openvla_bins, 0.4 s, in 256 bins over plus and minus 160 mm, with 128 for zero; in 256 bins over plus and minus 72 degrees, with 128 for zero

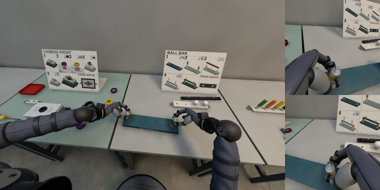R 178 134 540, -63 47 62, 15 -71 69, 19, tips 15 28 124, 24 62 125, 6 63 125, -10 42 56, -22 42 51. L -85 111 575, 73 54 41, -15 72 -68, 20, tips 16 -28 125, 23 -62 126, 6 -63 125, -10 -43 56, -22 -42 51. Camera 556, 0 -70 -71

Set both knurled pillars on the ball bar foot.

128 128 128 128 128 128 12 128 128 128 128 128 128 128 128 128 128 128 128 128 128 128 128 128 128 128 128 128 13 128 128 128 128 128 128 128 128 128 128 128 128 128 128 128
